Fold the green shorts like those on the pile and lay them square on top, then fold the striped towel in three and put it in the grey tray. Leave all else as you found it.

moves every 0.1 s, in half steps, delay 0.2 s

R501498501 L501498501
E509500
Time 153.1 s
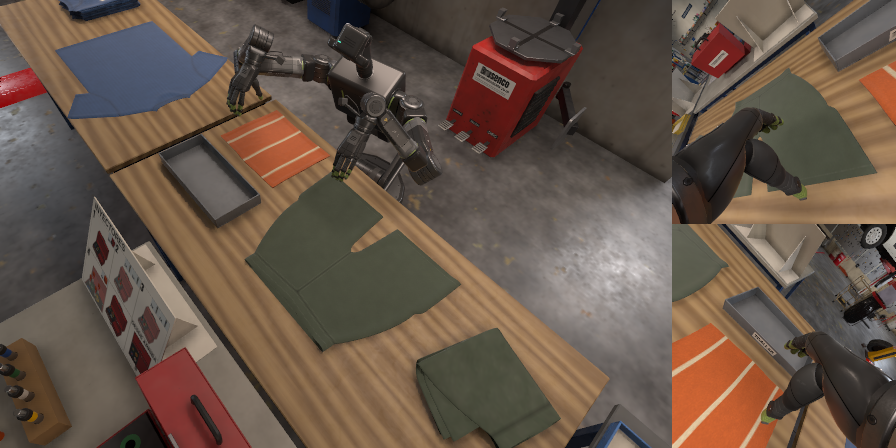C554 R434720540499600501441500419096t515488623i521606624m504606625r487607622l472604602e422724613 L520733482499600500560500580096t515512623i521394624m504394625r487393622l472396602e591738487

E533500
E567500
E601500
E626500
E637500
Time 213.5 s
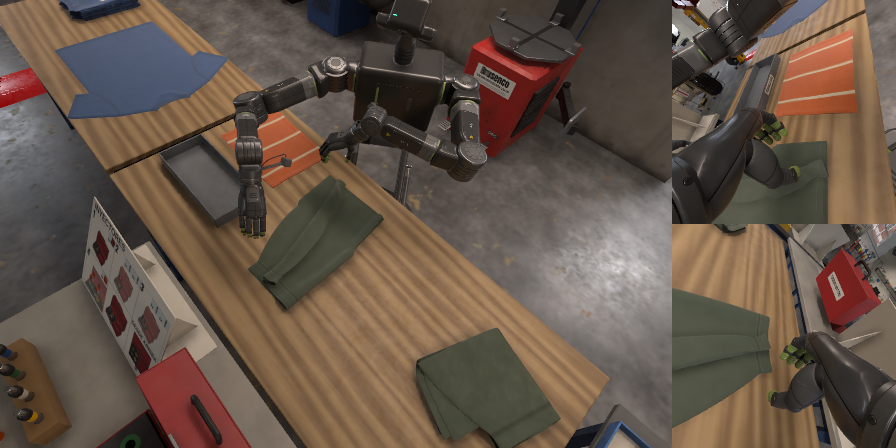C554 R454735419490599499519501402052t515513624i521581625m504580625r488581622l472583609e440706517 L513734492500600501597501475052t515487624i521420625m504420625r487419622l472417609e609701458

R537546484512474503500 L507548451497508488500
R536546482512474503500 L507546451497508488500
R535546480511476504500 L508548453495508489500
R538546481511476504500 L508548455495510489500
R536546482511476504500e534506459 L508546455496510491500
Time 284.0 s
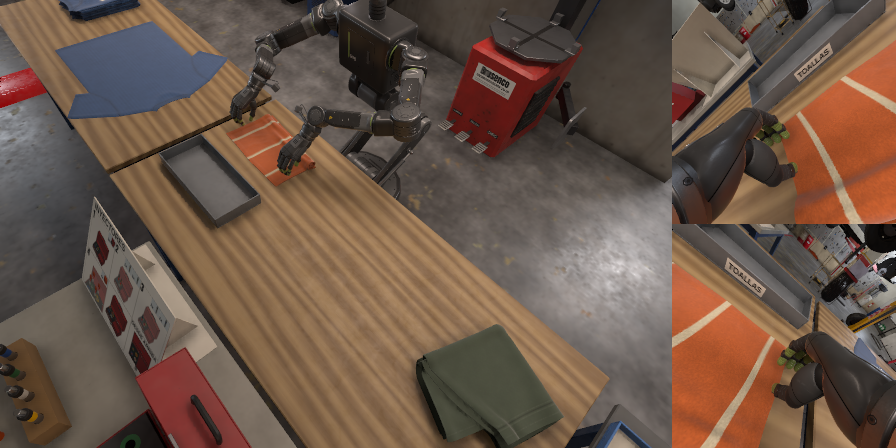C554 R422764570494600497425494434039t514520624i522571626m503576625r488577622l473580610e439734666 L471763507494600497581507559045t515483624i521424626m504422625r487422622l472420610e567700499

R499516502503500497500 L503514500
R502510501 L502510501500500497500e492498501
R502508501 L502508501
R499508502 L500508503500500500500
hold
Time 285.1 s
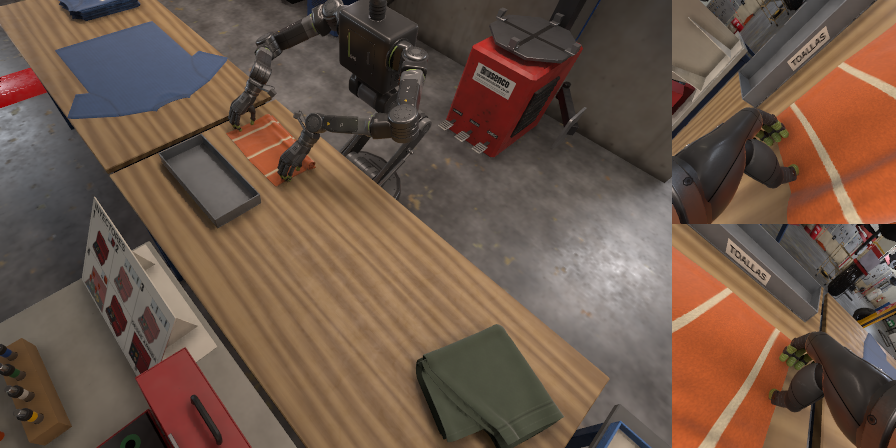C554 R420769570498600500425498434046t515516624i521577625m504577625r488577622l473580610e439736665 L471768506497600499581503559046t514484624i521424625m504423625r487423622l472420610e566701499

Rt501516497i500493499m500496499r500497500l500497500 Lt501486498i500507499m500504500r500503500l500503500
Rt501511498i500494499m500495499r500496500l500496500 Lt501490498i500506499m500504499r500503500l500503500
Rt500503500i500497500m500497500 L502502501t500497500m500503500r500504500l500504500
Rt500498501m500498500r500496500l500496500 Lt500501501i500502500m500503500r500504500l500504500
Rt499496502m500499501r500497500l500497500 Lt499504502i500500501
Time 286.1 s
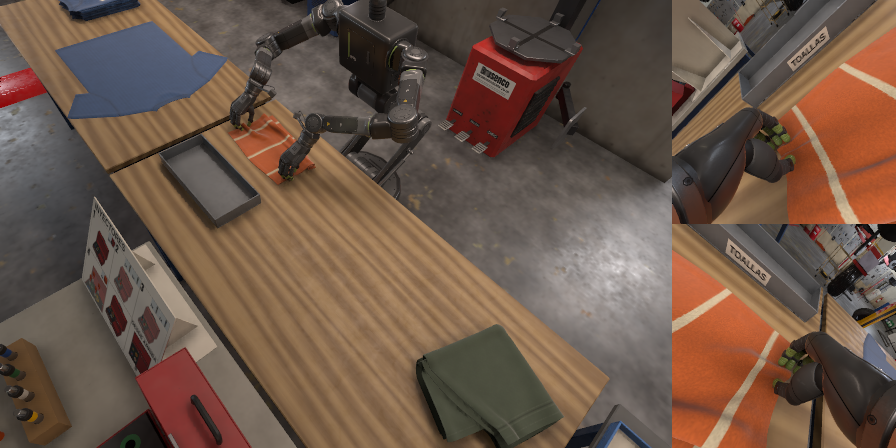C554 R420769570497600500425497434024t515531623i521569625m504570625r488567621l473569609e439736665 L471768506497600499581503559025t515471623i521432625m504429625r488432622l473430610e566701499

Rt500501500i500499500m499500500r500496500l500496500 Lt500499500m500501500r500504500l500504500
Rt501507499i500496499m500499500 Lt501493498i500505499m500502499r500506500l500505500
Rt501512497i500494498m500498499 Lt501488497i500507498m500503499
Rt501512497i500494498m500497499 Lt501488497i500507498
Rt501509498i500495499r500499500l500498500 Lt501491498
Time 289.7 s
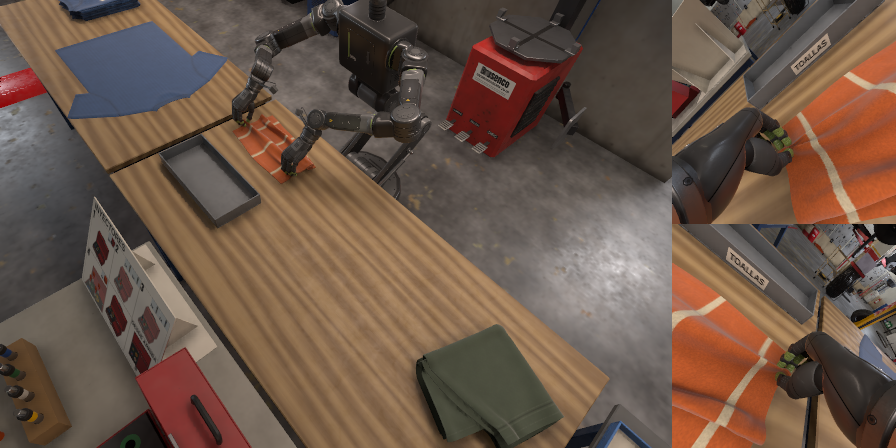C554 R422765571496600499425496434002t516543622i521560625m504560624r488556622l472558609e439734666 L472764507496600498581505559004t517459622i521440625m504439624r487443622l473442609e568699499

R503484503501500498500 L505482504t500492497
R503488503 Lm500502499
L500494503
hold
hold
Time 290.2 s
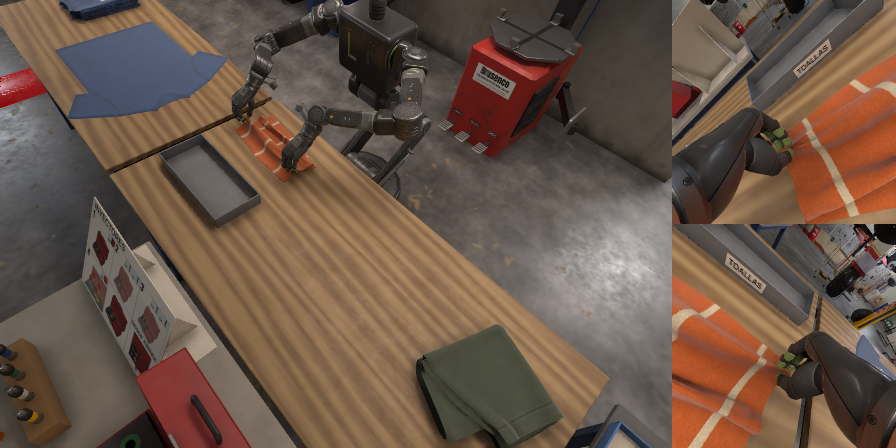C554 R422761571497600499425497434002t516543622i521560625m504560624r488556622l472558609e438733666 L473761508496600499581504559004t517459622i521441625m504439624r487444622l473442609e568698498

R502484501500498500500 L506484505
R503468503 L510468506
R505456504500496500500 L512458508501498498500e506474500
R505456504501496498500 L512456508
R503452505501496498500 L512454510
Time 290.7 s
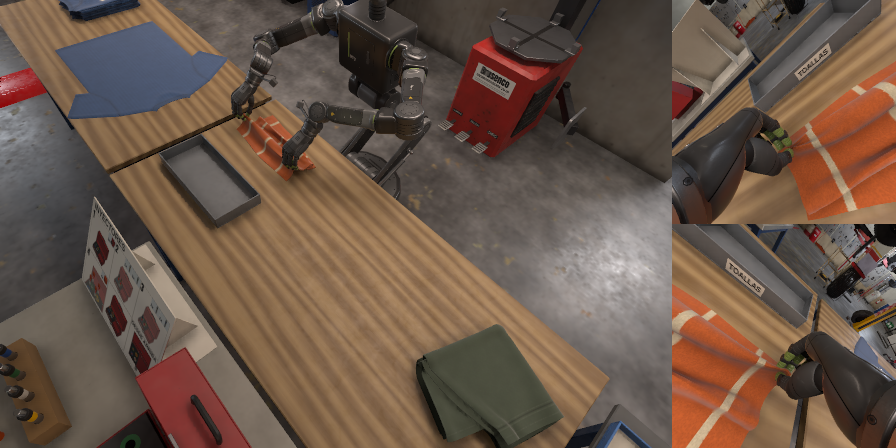C554 R423756571497600499426497433002t516543622i521560625m504560624r488556622l472558609e437731666 L474756509497600499580503559004t517459622i521441625m504439624r487444622l473442609e570695498

R506450505503496500500 L514450509500498497500
R508446506503496500500 L514448512
R509448508501496498500 L514446512501500498500
R509446508503498497500e489470491 L512446510503500497500
R509444508503500497500 L512446510504500495500
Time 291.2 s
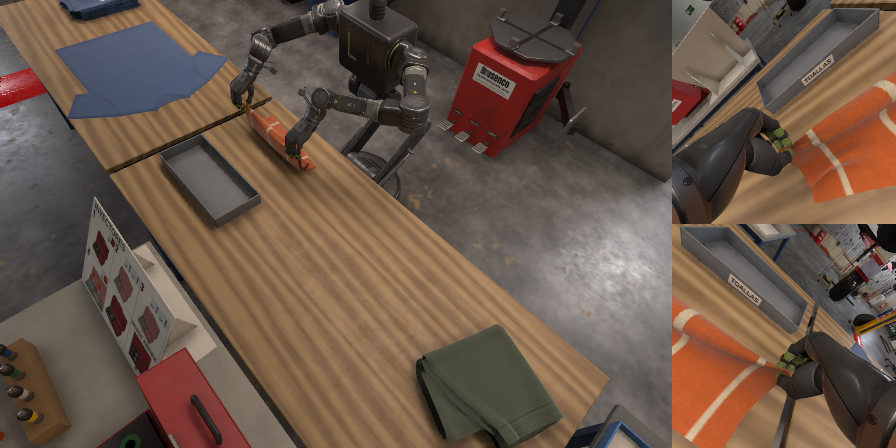C554 R424744572498600501428499431002t516543622i521560625m504560624r488556622l472558609e435725664 L477743511498600499580502560004t517459622i521441625m504439624r487444622l473442609e572689498

R508444509504500495500 L511444512504500495500e502468504
R509448511504500495500 L512446510504500495500
R511448512504500495500 L512448510
R512450510 L512450510503500497500
R512454510503500497500 L511452509503500497500
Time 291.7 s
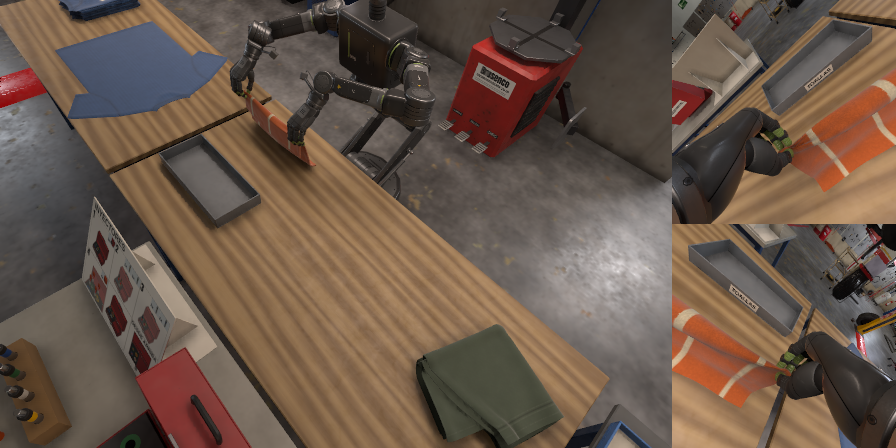C554 R426730575502600504428504431002t516543622i521560625m504559624r488556622l472558609e433718661 L480730514501600502580498560004t517459622i521441625m504439624r487444622l473442609e573683499

R512454510503500497500 L509454508502500494500
R511458509504500498500e492464494 L509458508
R509464508504500498500e492456501 L509462508503500497500
R506476505e495470503 L506476505
hold
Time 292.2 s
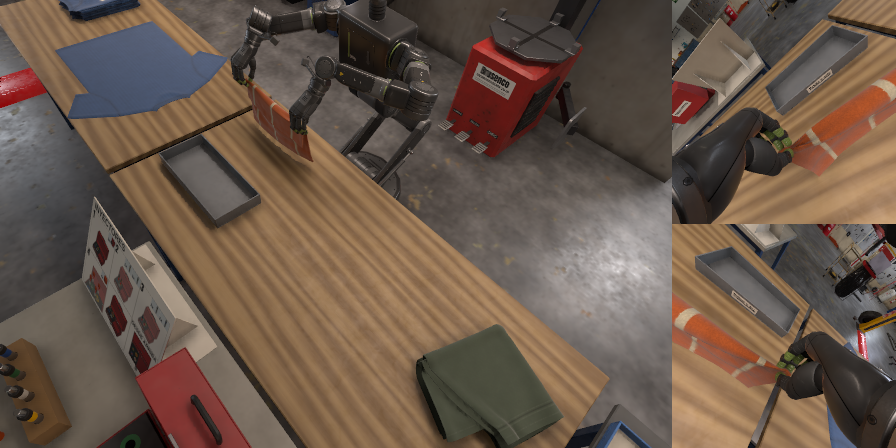C554 R429720577504600506428507431002t516542622i521560625m504559624r488556622l472558609e431710659 L483719515504600504580494560004t517459623i521441625m504439624r487444622l473442609e574678500

L502498501
R502498501
hold
hold
hold
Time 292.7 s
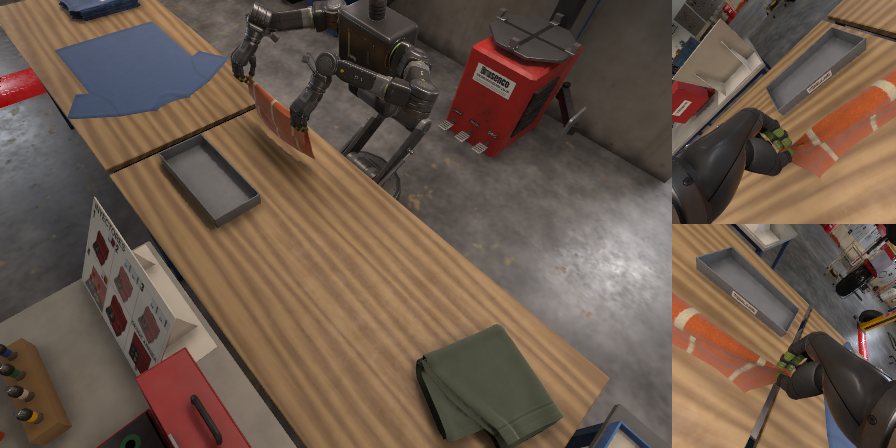C554 R429719577504600507428508431002t516542622i521560625m504559624r488556622l472558609e431708659 L483718516505600505580493560004t517459623i521441625m504439624r487444622l473442609e574677500

hold
hold
hold
hold
hold
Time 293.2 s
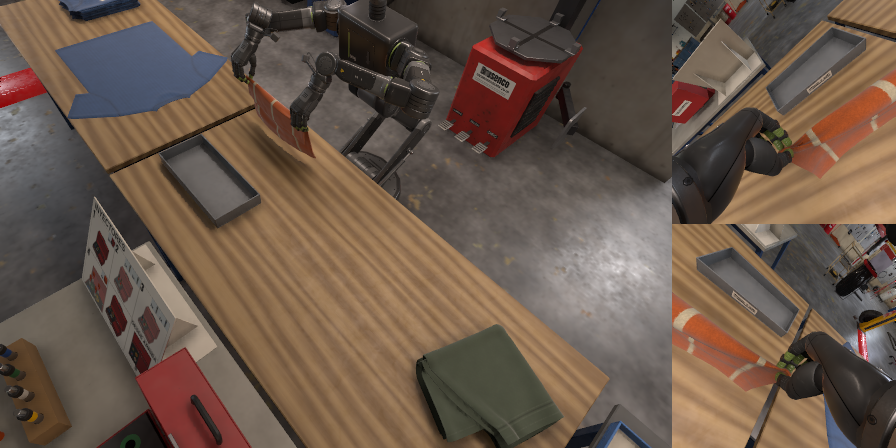C554 R429719577504600507428507431002t516542622i521560625m504559624r488556622l472558609e431708659 L483718516505600505580493560004t517459623i521441625m504439624r487444622l473442609e574677500

hold
hold
hold
hold
hold
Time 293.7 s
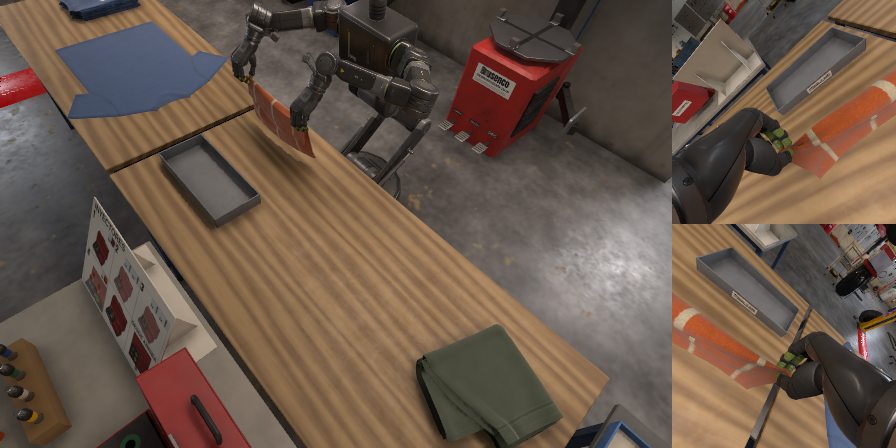C554 R429719577504600507428507431002t516542622i521560625m504559624r488556622l472558609e431708659 L483718516505600505580493560004t517459623i521441625m504439624r487444622l473442609e574677500

hold
hold
hold
hold
hold
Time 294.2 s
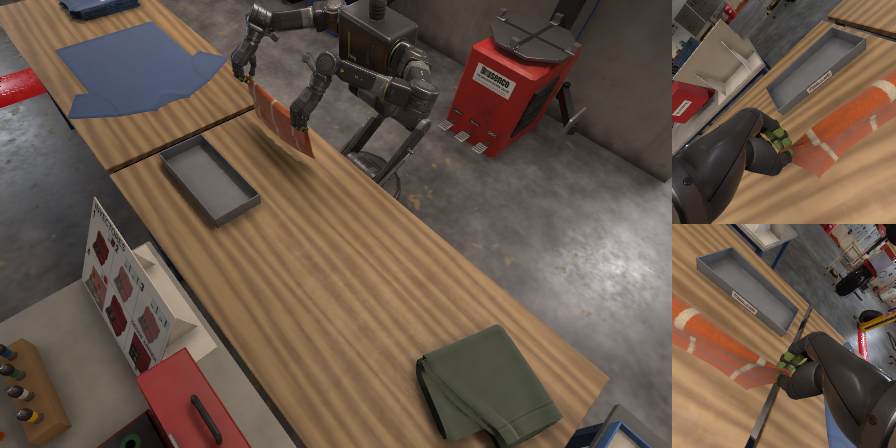C554 R429719577504600507428507431002t516542622i521560625m504559624r488556622l472558609e431708659 L483718516505600505580493560004t517459623i521441625m504439624r487444622l473442609e574677500

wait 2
R511500512501500498500e498490512 L512498510501500498500
R522500521504500495500e495478525 L522500521504500495500
R528502526504500495500e495472527 L528502526504500495500
R527504523505500494500e496476523 L526504525505500494500
R526506522505500494500e498484514 L526506522504500493500
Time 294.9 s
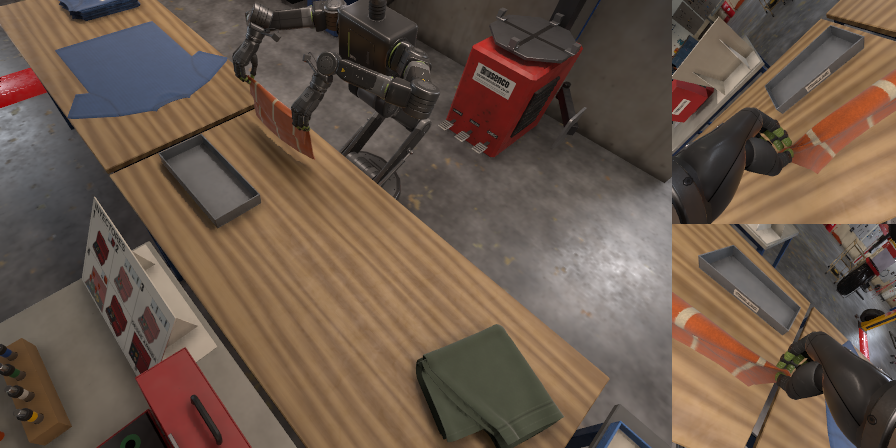C554 R432719579506599508428510431002t516542622i521559625m504559624r488556622l472558609e430705663 L485718518507600507579491560004t517459623i521441625m504439624r487444622l473442609e575677500

R524506521505500494500e498486514 L524508521504500493500
R523510519505500494500e500484513 L523512519506500492500
R521510518506500492500e500488513 L521512518506500492500
R518514516506500492500 L518514516505500494500
R515518513505500494500 L517518511505500494500
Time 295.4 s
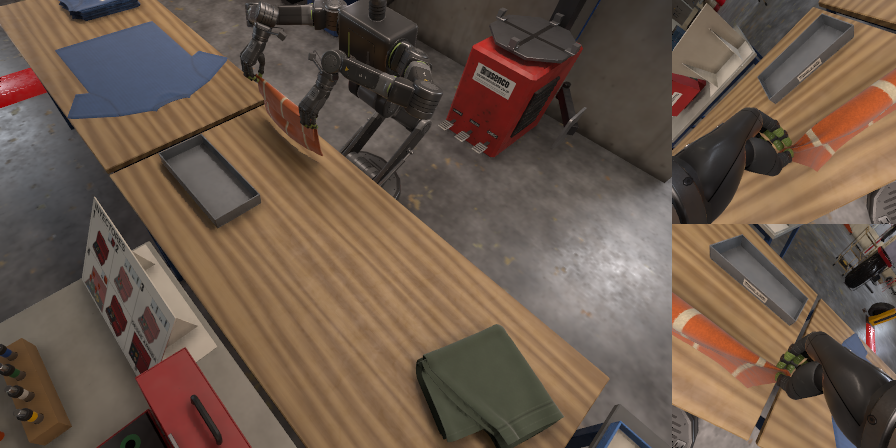C554 R438722585511599513429517432002t516542622i521559625m504559624r488556622l472558609e430701667 L492721523513599511579483560004t517459623i521441625m504439624r487444622l473442609e577678500

R514528512505500497500 L514526509504500495500
R511534509504500498500 L511532509504500495500
R503534505503500497500 L505534504e498508499
R494528498 L495530496
R485524490 L486526488
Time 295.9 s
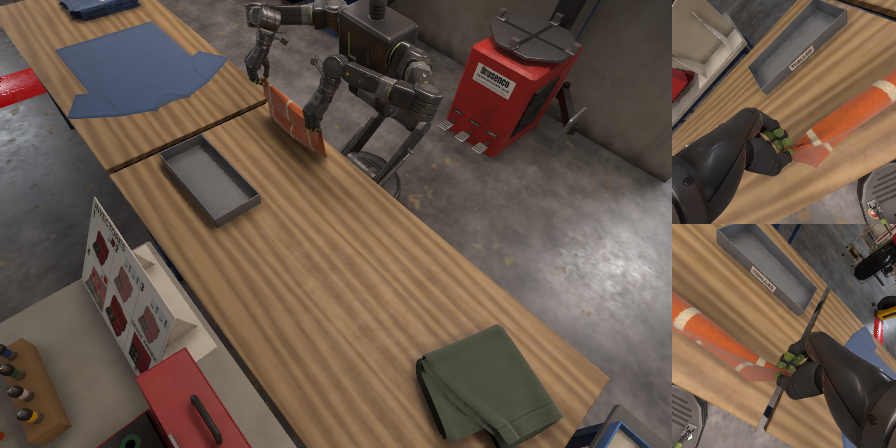C554 R442729587515597517430523432002t516542622i521559625m504559624r488556622l472558609e430704668 L495728526517597515578477559004t517459623i521441625m504439624r487444622l473442609e577680499

R480524483 L479524485501500498500
R476524479 L474526478
R473526477501500498500 L472526474
R473526477 L474526475
R473524477 L476524479500500500500
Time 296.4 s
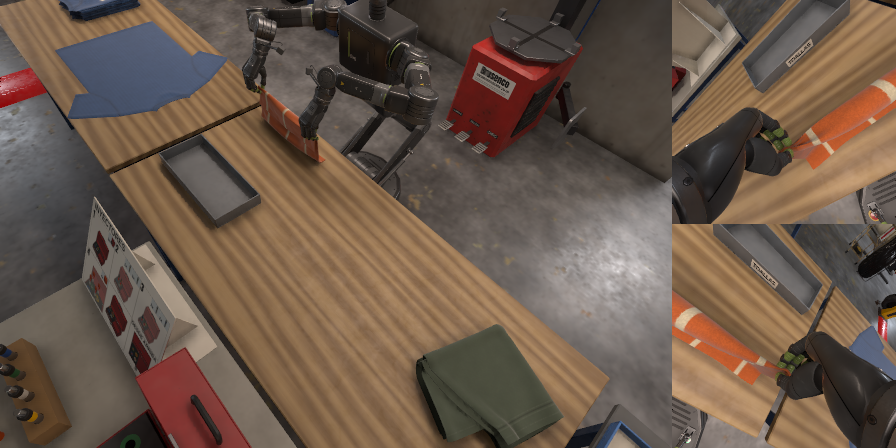C554 R437736584516597518430524433002t516542622i521559625m504559624r488556622l472558609e430707666 L490735522518597515577476559004t517459623i521441625m504439624r487444622l473442609e573683499

R476526479500500500500 L477528481501500498500
R479528482501500498500 L480528480
R480530483 L480530480501500498500
R481528482501500498500 L480528480
R480528483 L479528482501500498500
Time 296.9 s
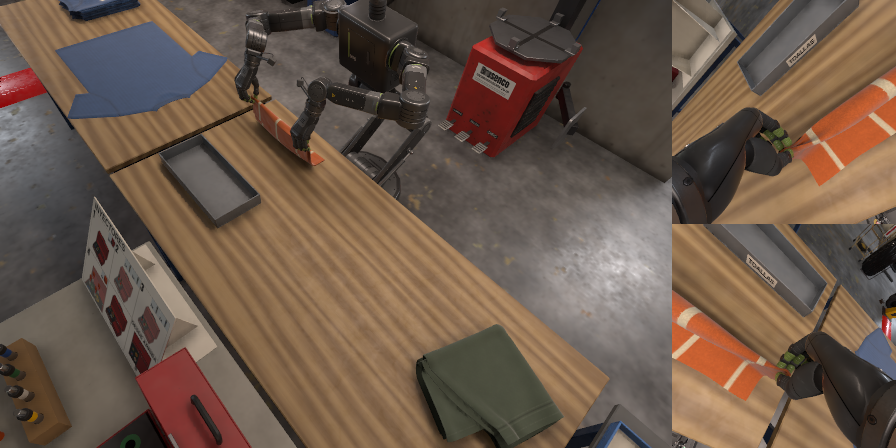C554 R430744578518597519431526433002t516542622i521559625m504559624r488556622l472558609e431711662 L484743516519597516577475558004t517459623i521441625m504439624r487444622l473442609e569687499

R479528482501500498500 L480526480501500498500
R479526482503500500500 L480524480500500497500e475506505
R477522481503500500500 L479520482501500498500
R475518476501500498500 L476516479501500498500
R473518477503500497500 L474516478503500497500m500502500
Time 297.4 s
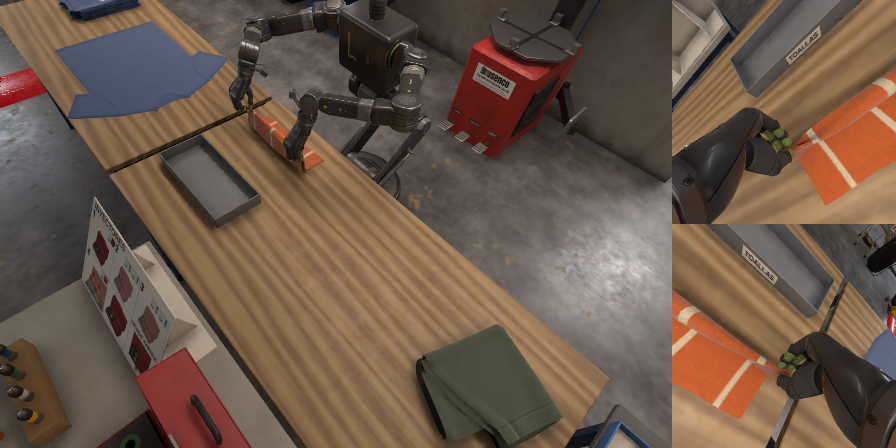C554 R424751573519596521431528433002t516542622i521559625m504559624r488556622l472558609e432713657 L478750511522596517577472558004t517459623i521441625m504439624r487444622l473442609e563690500

R475516476 L474516478503500497500
R474516478501500498500 L474516478l500501500
R476514479501500498500 L476516479501500498500i499507498r500501500
R476514479 L477516481
R477516481500500500500 L478516479m500502499
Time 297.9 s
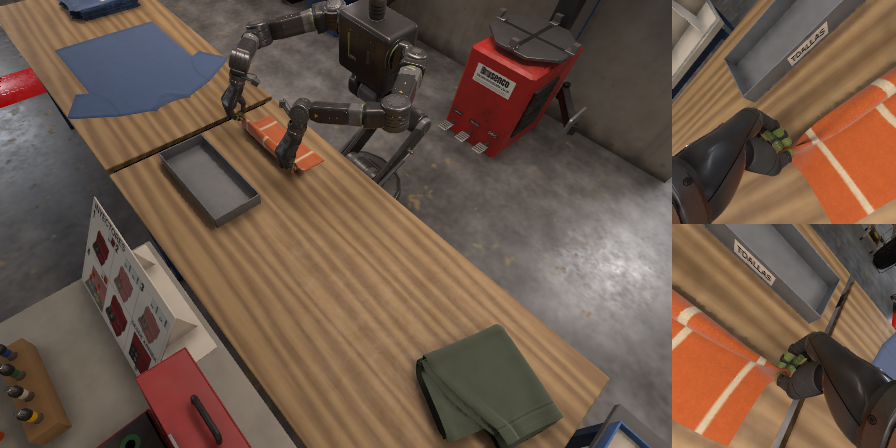C554 R417756567522595523432532434002t516542622i521559625m504559624r488556622l472558609e433714650 L470755505524595520576469557004t516459623i521441625m504440625r487444622l473442609e556694502

R479520482 L478516479500500500500
R480520483500500500500 L478518479
R481518482501500498500 L477518481
R481516482 L479516482500500500500
R481514482 L480518483501500498500
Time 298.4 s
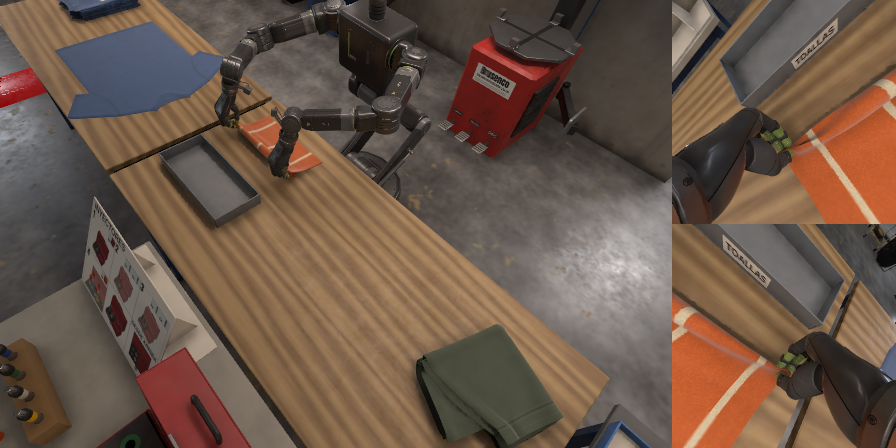C554 R411762561523594524432533434002t516542622i521559625m504559624r488556622l472558609e435715643 L464760500525595521576468557004t516459623i520441625m504440624r488445622l473443609e549697505

R482514484 L482516484i500507498
R482512484500500500500 L482512484
R483512486 L485512484498500499500
R485510487501500498500 L486512486t500491497e471504515
R491506492 L494506492
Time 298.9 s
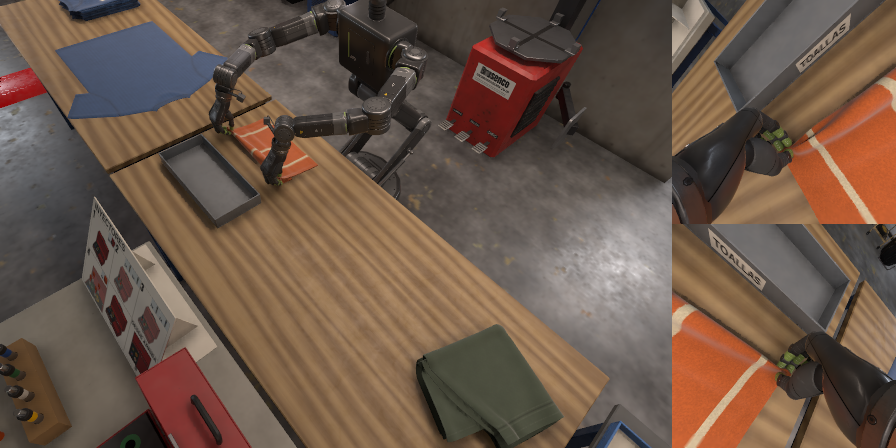C554 R406766557524594525433534434002t516542622i521559625m504559624r488556622l472558609e437715636 L459765495526594521575466556004t516459623i521441625m504440624r488445622l473443609e542701508

Li500507498
hold
L502498501l500501500
Lr500501500
Lm500503500
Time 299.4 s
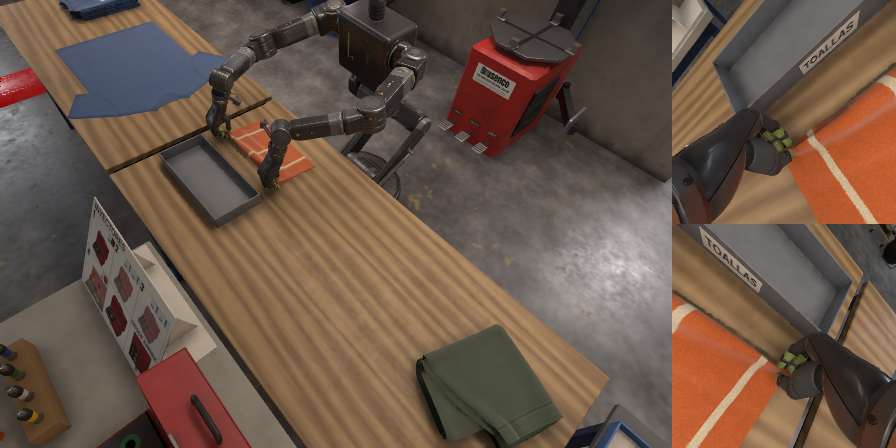C554 R404767555524594525433535434002t516542622i521559625m504559624r488556622l472558609e438715634 L457766493526594521575466557003t516459623i521441625m504440624r488445622l473443609e541700509

Li499508498
Rt500507498
R502496501497500503500t500505498i500495498 L502496501499500502500t500494498i500506498m500502499r500499500l500499500
R500496500496500505500t500505499i500495499 L502496501497500503500t499502500i500501499m500499500r500495500l500495500
R499496502496500505500t500501499i500497499m500501500r500502500l500502500 L502494501496500505500t499510501i500495499m500495500r500491500l499491500
R499496502496500505500t499494501i500501500m500502501r500505500l500505500 L500496500498500506500t499508501i500497500m500498500r500494500l500494500
